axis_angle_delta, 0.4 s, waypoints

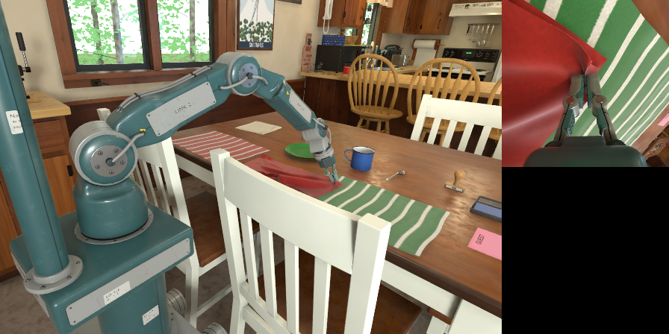R -211 -683 790, -34 -32 -88, -72 -51 46, 2. Base. Camera -585 248 1232, 58 -71 -39, -77 -64 3

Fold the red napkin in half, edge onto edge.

position: -0.2 -0.1 -0.1; rotation: 0.07 -0.04 -1.00 1.3; gripper: 1.7
base: 0.0 0.0 0.0
